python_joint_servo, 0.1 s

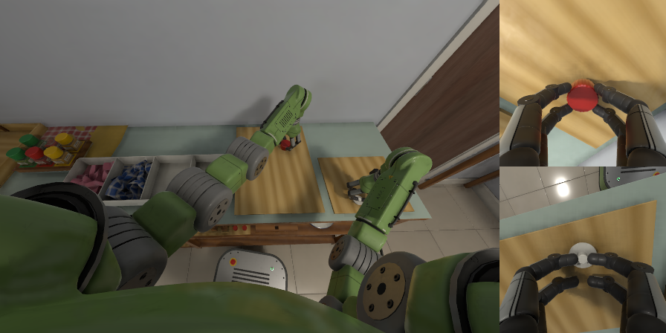R joints 29 -23 78 57 125 142 8, 432 -389 20, 3 -1 -100, 4 100 0, 11, tips 18 -13 131, 18 14 131, -18 14 130, -18 -14 130. L joints -26 62 0 36 141 117 37, 652 -85 41, 5 -2 -100, 65 76 2, 32, tips 19 23 146, 18 -24 146, -18 -23 146, -18 23 145. Torso joints 668. Base. Head 9 57. Camera 103 8 661, 53 8 -84, 15 -99 0
right.servo_j([0.506, -0.406, 1.366, 0.993, 2.189, 2.475, 0.139])
right.gripper.move(0.011)
right.move_thumb(0.018, -0.013, 0.131)
right.move_index(0.018, 0.014, 0.131)
right.move_middle(-0.018, 0.014, 0.130)
right.move_ring(-0.018, -0.014, 0.130)
left.servo_j([-0.461, 1.083, -0.006, 0.634, 2.457, 2.034, 0.649])
left.gripper.move(0.032)
left.move_thumb(0.019, 0.023, 0.146)
left.move_index(0.018, -0.024, 0.146)
left.move_middle(-0.018, -0.023, 0.146)
left.move_ring(-0.018, 0.023, 0.145)
torso.move(0.668)
base.move(0.000, 0.000, 0.000)
head.move(0.151, 1.001)

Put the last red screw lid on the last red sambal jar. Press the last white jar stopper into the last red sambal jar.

right.servo_j([0.505, -0.407, 1.366, 0.994, 2.189, 2.475, 0.142])
right.gripper.move(0.000)
right.move_thumb(0.018, -0.014, 0.130)
right.move_index(0.018, 0.012, 0.130)
right.move_middle(-0.018, 0.012, 0.129)
right.move_ring(-0.018, -0.012, 0.129)
left.servo_j([-0.431, 0.992, 0.097, 0.736, 2.345, 2.214, 0.660])
left.gripper.move(0.017)
left.move_thumb(0.019, 0.010, 0.142)
left.move_index(0.018, -0.005, 0.140)
left.move_middle(-0.018, -0.006, 0.140)
left.move_ring(-0.018, 0.006, 0.139)
head.move(0.154, 1.000)
